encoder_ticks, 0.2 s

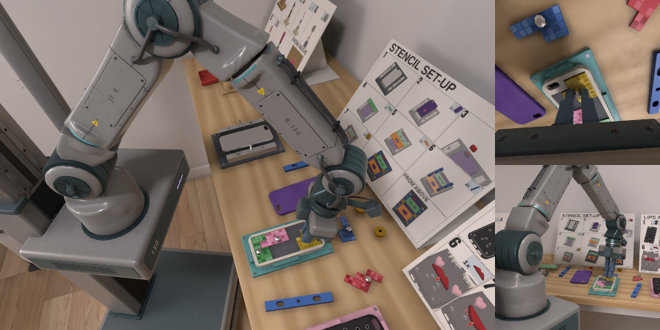R joints -10 39 -16 103 12 53 -13, 520 -11 37, -24 0 -97, 3 -100 -1, 10. Torso joints 481. Camera 504 -362 644, -18 66 -73, 98 14 -11
1930,2497,1870,3221,2181,2652,1898,10,481

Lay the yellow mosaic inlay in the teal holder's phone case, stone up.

1931,2501,1871,3218,2181,2651,1898,0,481
